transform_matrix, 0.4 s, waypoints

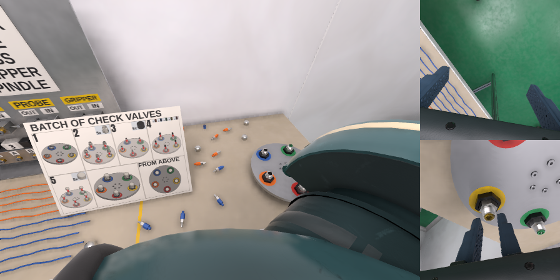R 166 -547 91, 26 -33 -91, 79 61 0, 22. L 237 424 265, 0 0 -100, -42 91 0, 110. Base. Head -34 45. Camera 97 -46 535, 59 -40 -70, -56 -83 0
right matrix: -0.550 0.793 0.260 0.166 0.721 0.609 -0.332 -0.547 -0.421 0.005 -0.907 0.091; gripper: 0.022
left matrix: -0.906 -0.422 0.000 0.237 -0.422 0.906 -0.002 0.424 0.001 -0.002 -1.000 0.265; gripper: 0.110
base: 0.000 0.000 0.000
head: -0.599 0.780

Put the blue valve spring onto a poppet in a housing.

right matrix: -0.554 0.791 0.261 0.169 0.718 0.612 -0.330 -0.545 -0.421 0.005 -0.907 0.101
